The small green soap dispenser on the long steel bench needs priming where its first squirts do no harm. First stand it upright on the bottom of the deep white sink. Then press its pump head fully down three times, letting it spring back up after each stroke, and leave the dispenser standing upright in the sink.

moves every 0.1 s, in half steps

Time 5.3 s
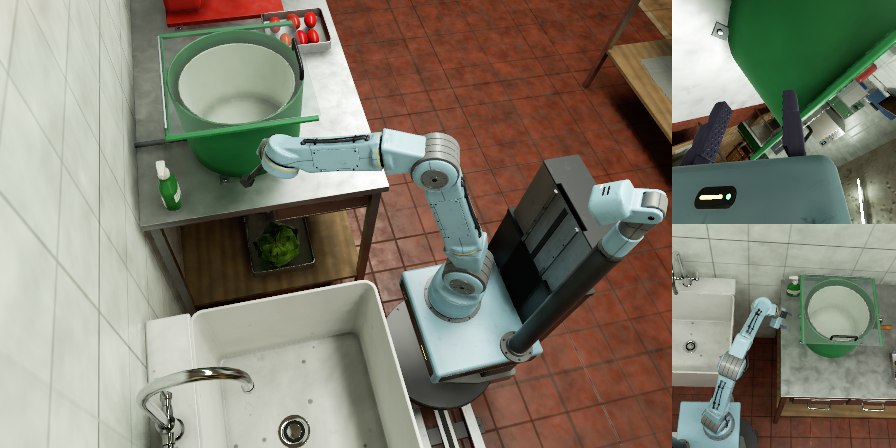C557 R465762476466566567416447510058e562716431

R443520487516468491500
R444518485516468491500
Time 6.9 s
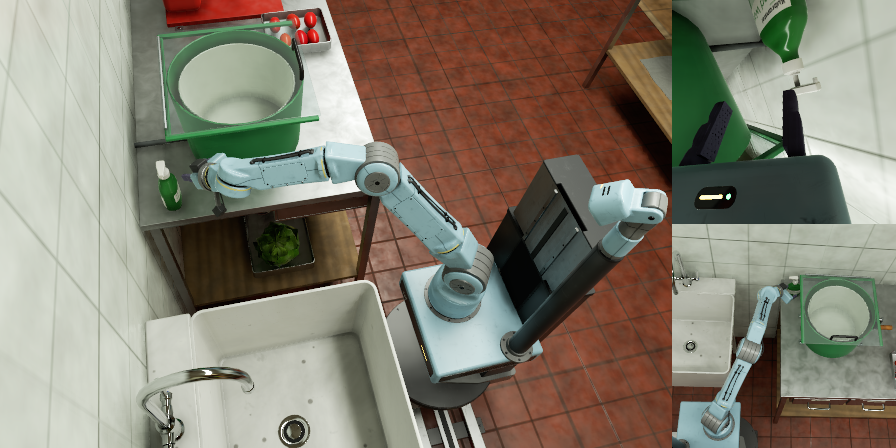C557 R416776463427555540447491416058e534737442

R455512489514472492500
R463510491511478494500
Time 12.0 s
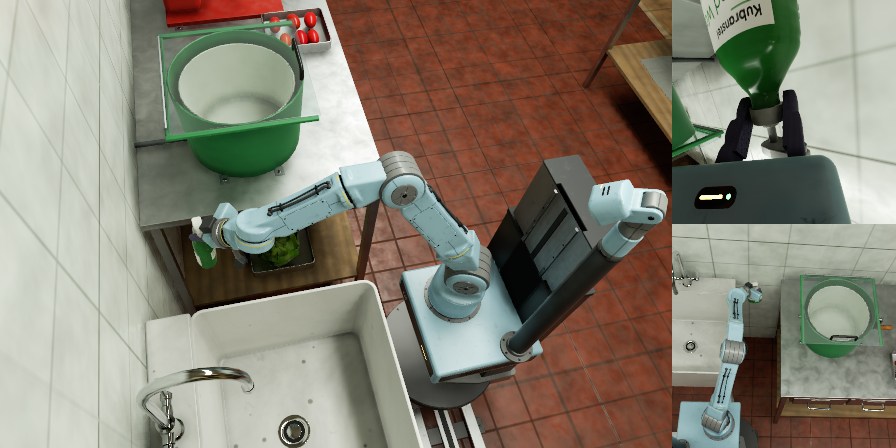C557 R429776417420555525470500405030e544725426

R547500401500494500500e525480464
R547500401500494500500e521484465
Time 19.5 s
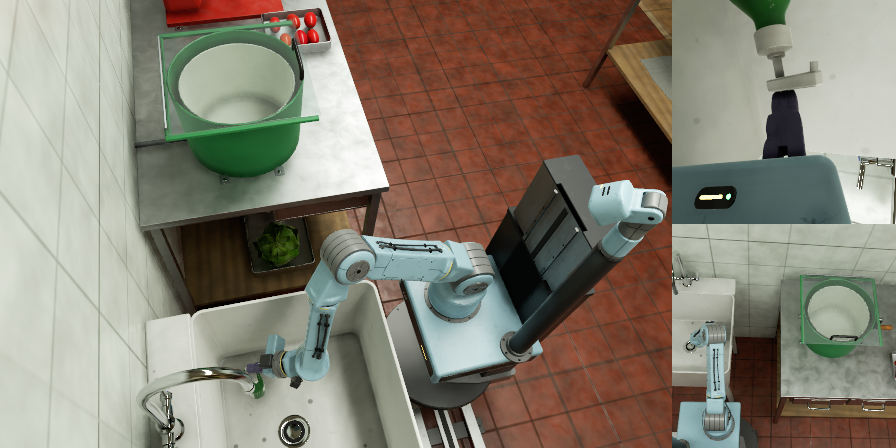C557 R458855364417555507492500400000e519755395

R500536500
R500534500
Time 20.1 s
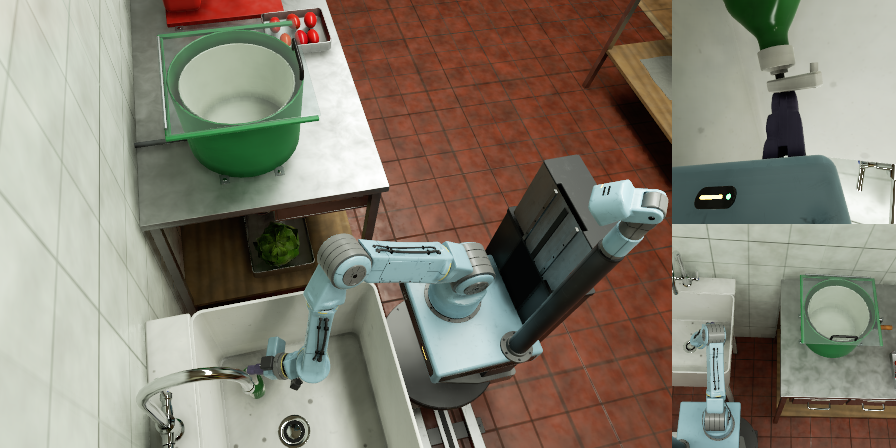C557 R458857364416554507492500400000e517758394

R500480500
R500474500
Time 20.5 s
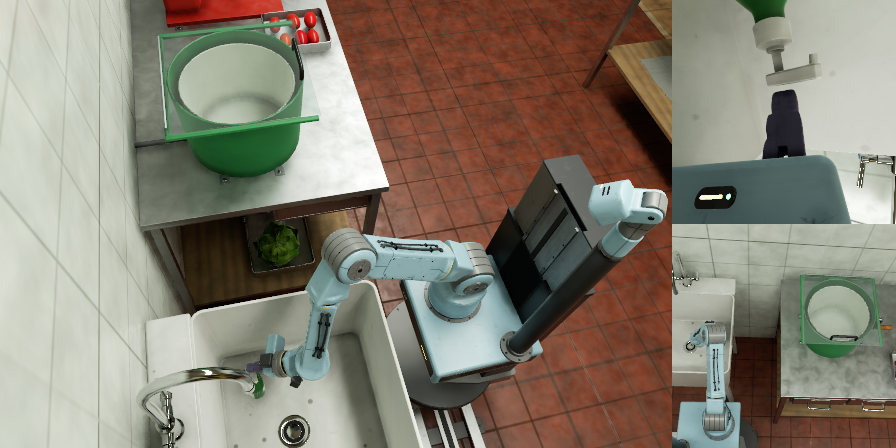C557 R458853364417555507492500400000e519754395

R500516498e493512495
R500532500e487526493
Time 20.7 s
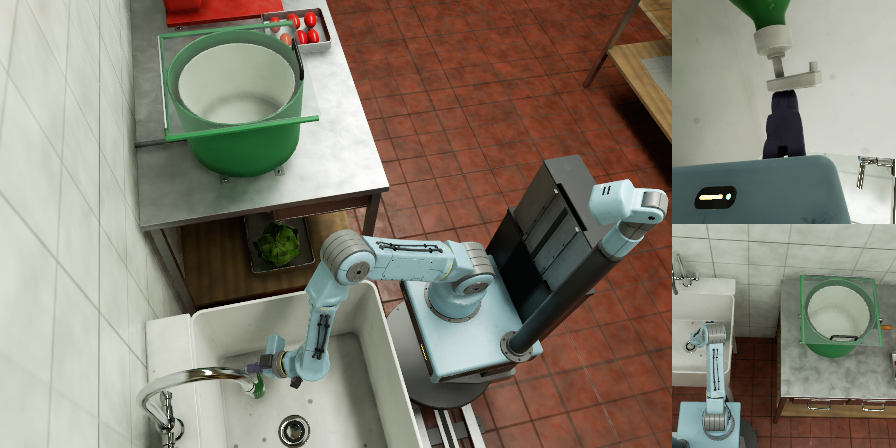C557 R458855364417555507492500400000e519754395

R500536500e485528491
R500534500
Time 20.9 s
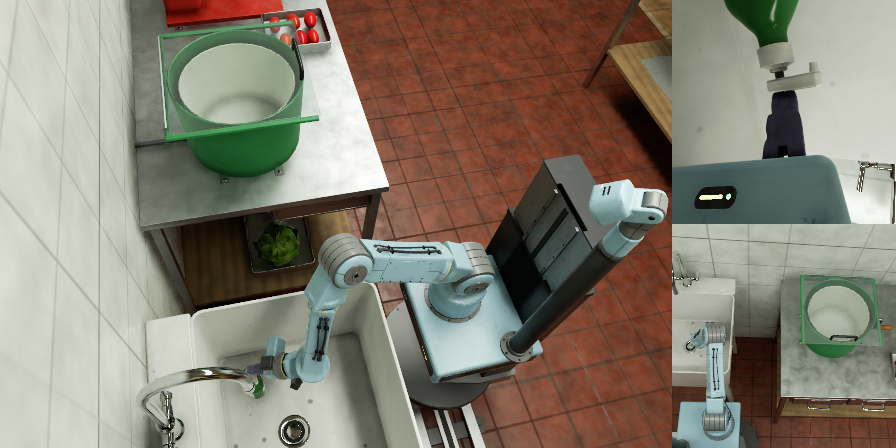C557 R458857364417555507492500400000e518757394

R500528500
R500522500
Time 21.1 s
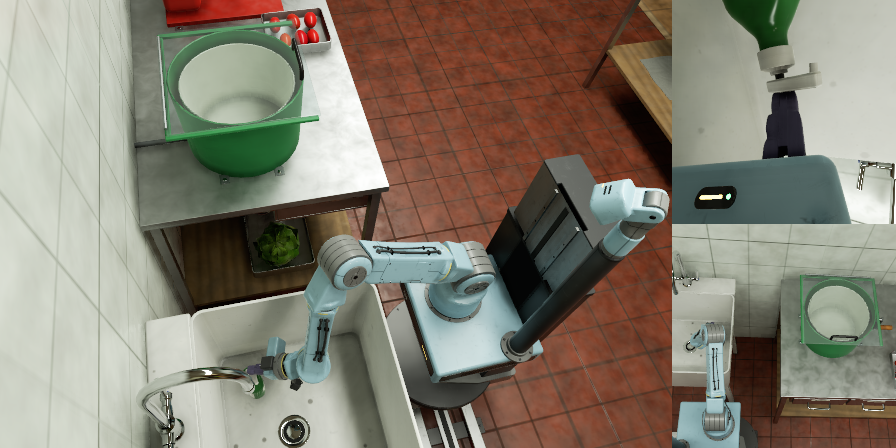C557 R458857364416553507492500400000e517758393

R500508500
R500490500
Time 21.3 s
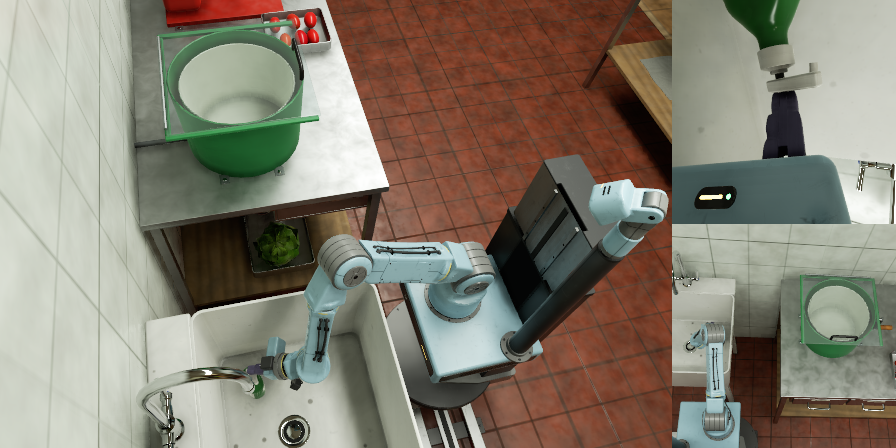C557 R458857364416554507492500400000e517757393

R498470500
R500462500
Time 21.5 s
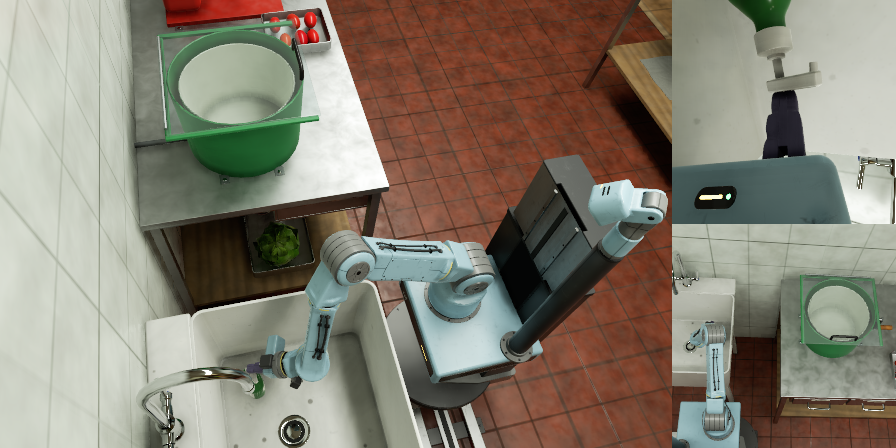C557 R458853364417555507492500400000e519755395

R500472500
hold
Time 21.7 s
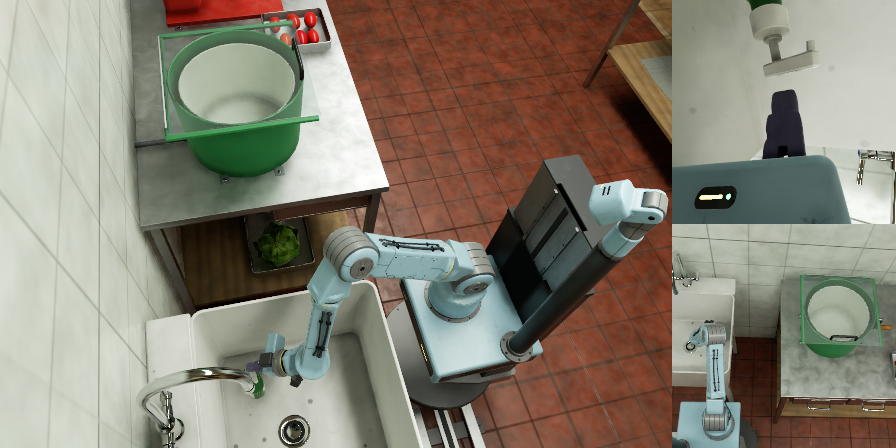C557 R458851364417555507492500400000e520752395

hold
hold
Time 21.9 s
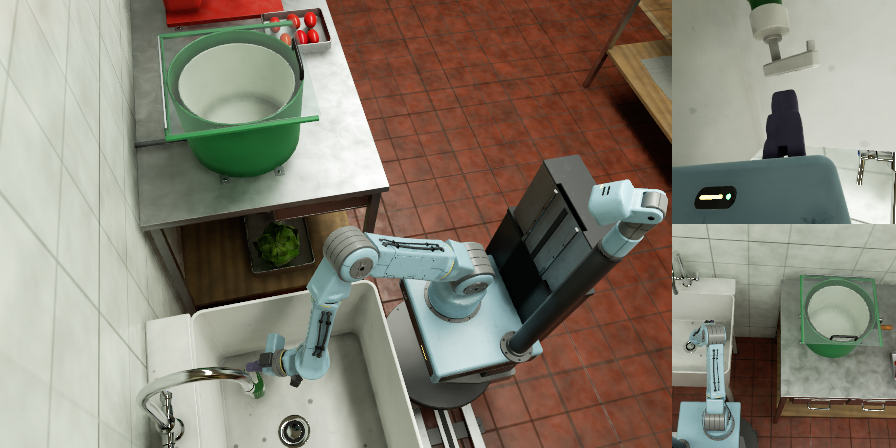C557 R458851364417555507492500400000e520752396

R510474500500500502540
R523446498500500500540
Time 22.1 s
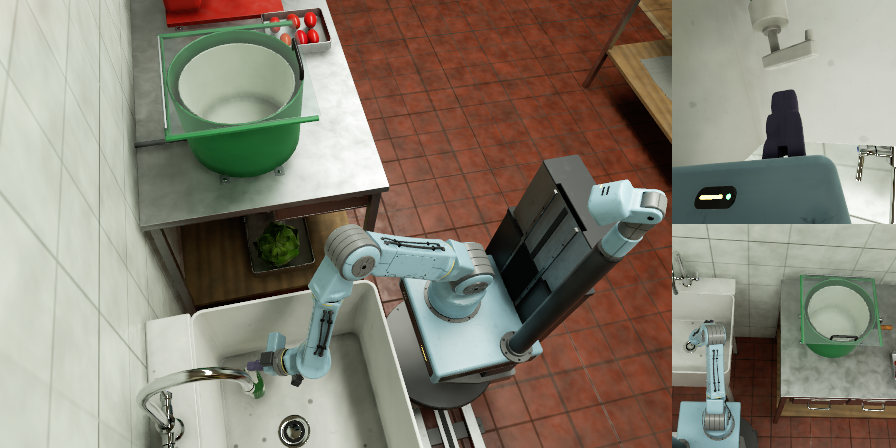C557 R460847363417555507492500400001e521750396

R533422496500500500540
R537414497500500500540
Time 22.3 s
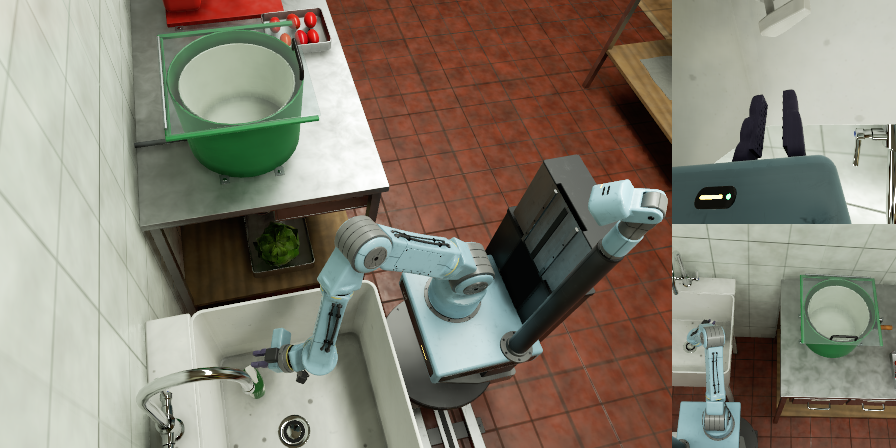C557 R464838363417555507492500400025e527743397

R542406496500500500540
R541408498500500500540
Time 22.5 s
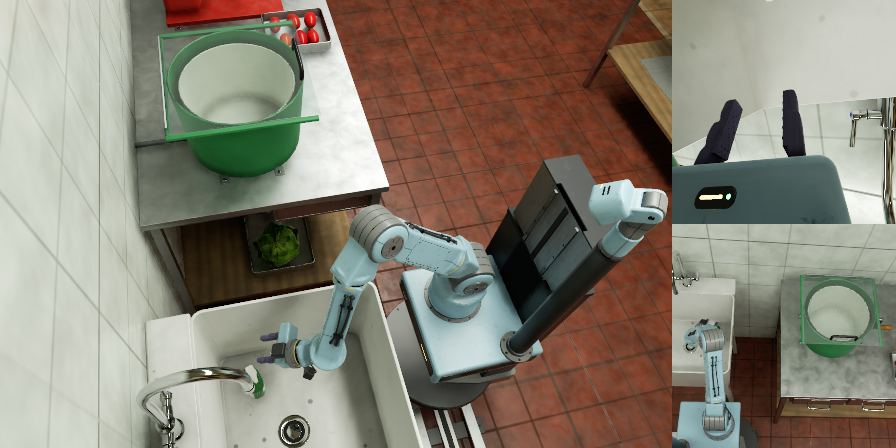C557 R468828363417555506492500400053e534735399

R535420497
R527438499
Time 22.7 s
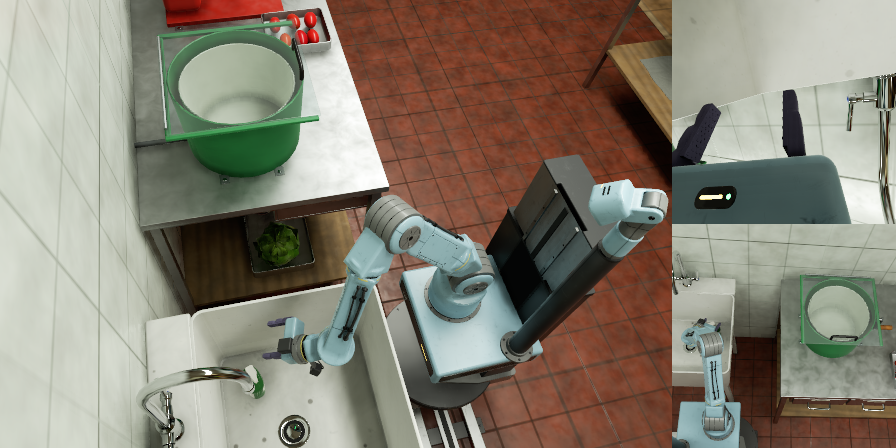C557 R472820362417555506492500400072e541729400

R513466498
R504488501
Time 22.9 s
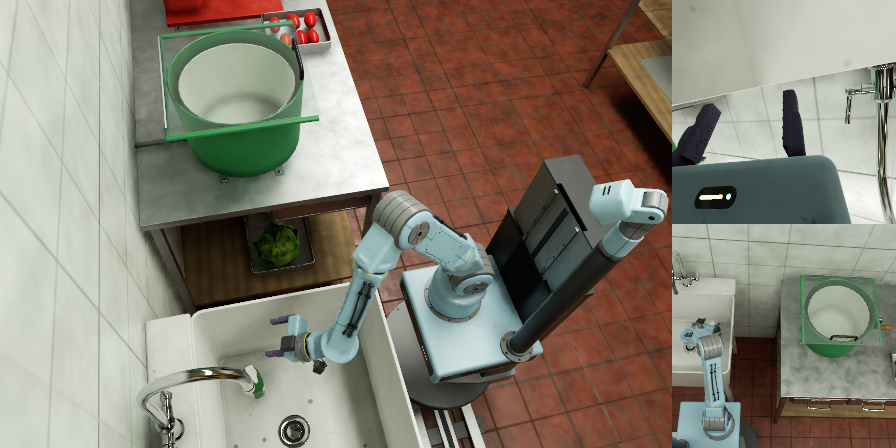C557 R473817362417555506492500400072e545726401

hold
hold
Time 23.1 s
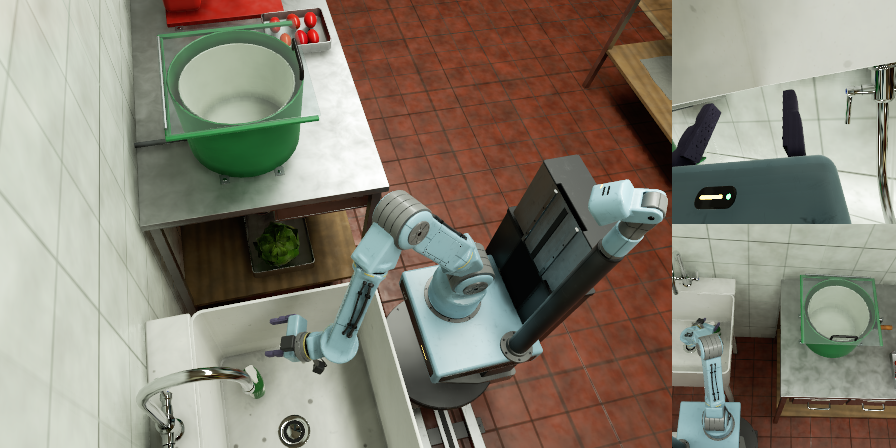C557 R473817363417555506492500400072e545726401

hold
hold
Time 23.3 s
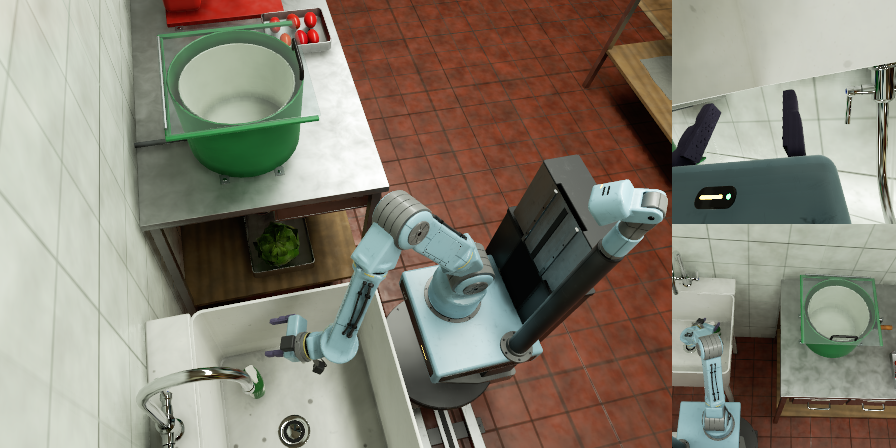C557 R473817363417555506492500400072e545726401

hold
hold
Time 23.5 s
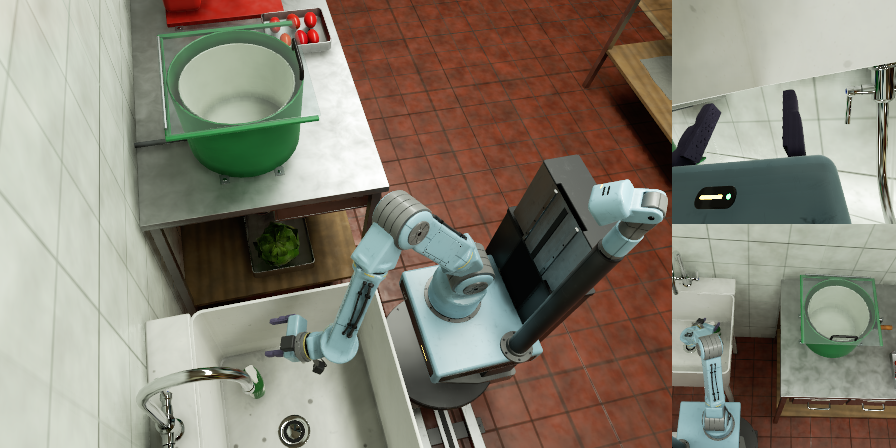C557 R473817363417555506492500400072e545726401

hold
hold
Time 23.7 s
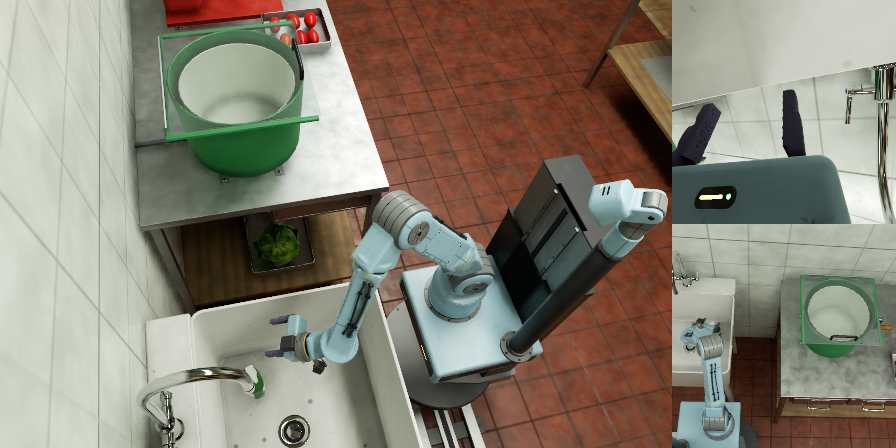C557 R473817363417555506492500400072e545726401

done
